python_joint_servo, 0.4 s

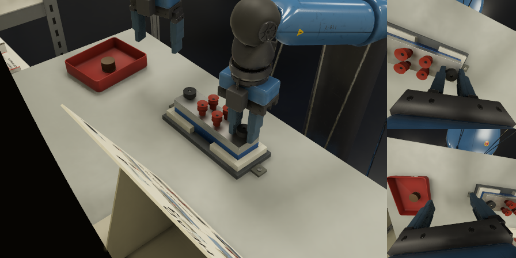R joints -3 -1 114 0 -113 -14, 415 -198 127, 0 0 -100, -28 96 0, 85. L joints -19 6 97 0 -103 28, 447 89 74, -1 1 -100, -15 99 1, 30. Torso joints 819. Base. Camera 920 455 608, -51 -54 -67, -73 68 1
right.servo_j([-0.050, -0.022, 1.996, 0.003, -1.976, -0.237])
right.gripper.move(0.085)
left.servo_j([-0.337, 0.097, 1.688, -0.007, -1.796, 0.482])
left.gripper.move(0.030)
torso.move(0.819)
base.move(0.000, 0.000, 0.000)

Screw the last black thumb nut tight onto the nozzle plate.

left.servo_j([-0.337, 0.095, 1.693, -0.006, -1.794, 0.482])
left.gripper.move(0.023)
